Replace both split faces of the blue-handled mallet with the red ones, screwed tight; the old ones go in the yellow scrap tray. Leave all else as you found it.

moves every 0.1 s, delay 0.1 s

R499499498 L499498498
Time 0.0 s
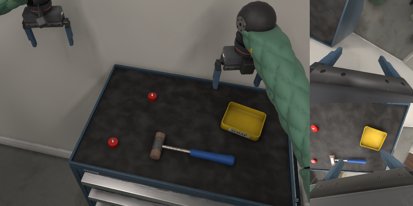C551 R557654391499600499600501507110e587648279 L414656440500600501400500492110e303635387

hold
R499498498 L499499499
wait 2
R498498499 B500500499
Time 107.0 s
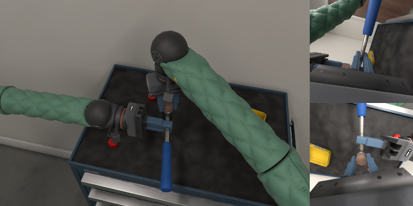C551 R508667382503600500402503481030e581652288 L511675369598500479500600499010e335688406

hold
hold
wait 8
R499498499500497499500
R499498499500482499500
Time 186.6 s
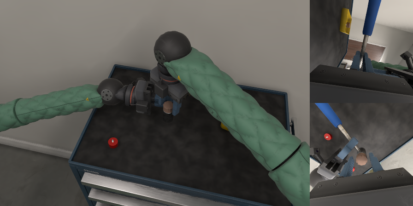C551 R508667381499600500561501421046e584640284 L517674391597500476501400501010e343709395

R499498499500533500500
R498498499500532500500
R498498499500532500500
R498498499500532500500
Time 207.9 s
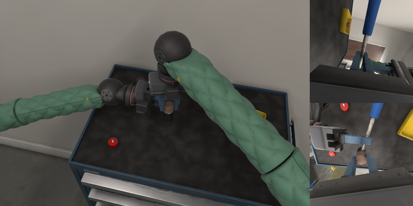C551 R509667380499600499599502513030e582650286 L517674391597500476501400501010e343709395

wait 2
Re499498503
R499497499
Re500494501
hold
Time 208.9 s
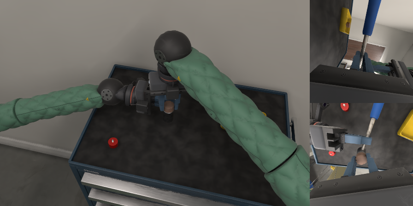C551 R509667380499600499599502513030e582647285 L517674391597500476501400501010e343709395

hold
hold
hold
hold
hold
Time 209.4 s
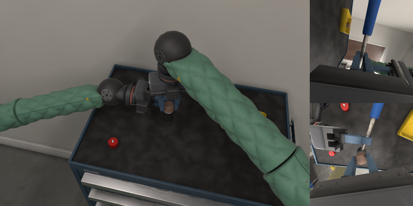C551 R509667380499600499599502513030e583647285 L517674391597500476501400501010e343709395

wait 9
R498498499500500500516
hold
hold
hold
hold
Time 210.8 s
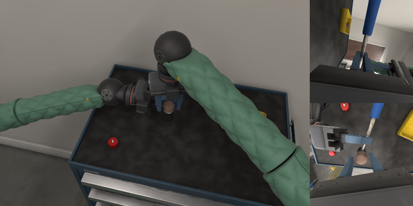C551 R509667380498600499599502513046e582647285 L517674391597500476501400501010e343709395

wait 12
R499499499500504500500
R499499499500515500500
R499498499500527500500
R498498500500532500500
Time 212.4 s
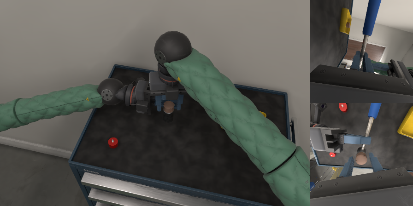C551 R509667380498600499600502500046e583647285 L517674391597500476501400501010e343709395

R498498500500533499500
R498498500500533499500
R498498499500533500500
R498498499500533500500
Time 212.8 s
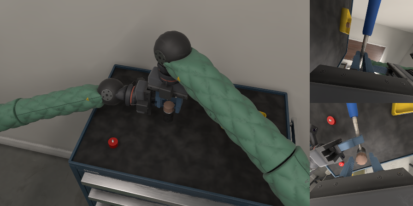C551 R508667380499600500589501454046e582648285 L517674391597500476501400501010e343709395

R498498499500533500500
R498498500500532500500
R498498499500532500500
R499498499500533500500
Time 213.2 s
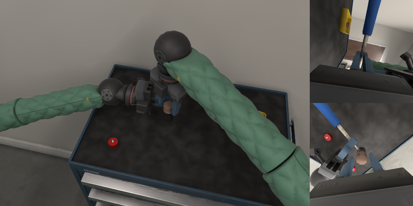C551 R508667381498600500559501419046e582648286 L517674391597500476501400501010e343709395

R499498499500532500500
R498498499500533500500
R498498499500532499500
R498498499500532499500
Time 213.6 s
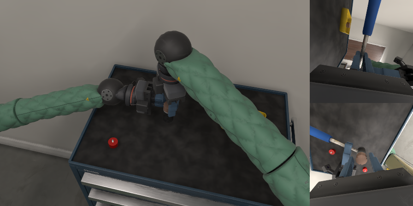C551 R508667381499600501516501401046e582648286 L517674391597500476501400501010e343709395

R498499500500532500500
R498499500501533500500
R499498499500533500500
R499498499500533500500
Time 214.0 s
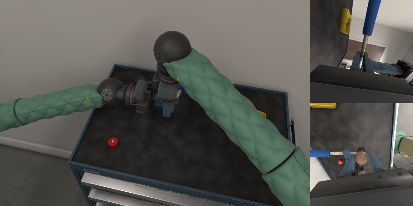C551 R508667382500600502471501404046e582648286 L517674391597500476501400501010e343709395

R499498499500533500500
R498498499500532499500
R498498499500532499500
R498499499500533500500
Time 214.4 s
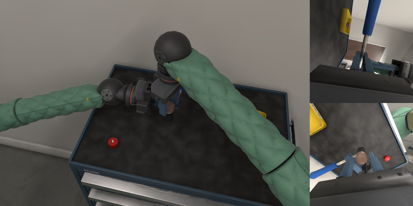C551 R508667382500600501431501428046e582648286 L517674391597500476501400501010e343709395

R498499499500533500500
R499498499500532500500
R498498499500532500500
R499498499500529500500
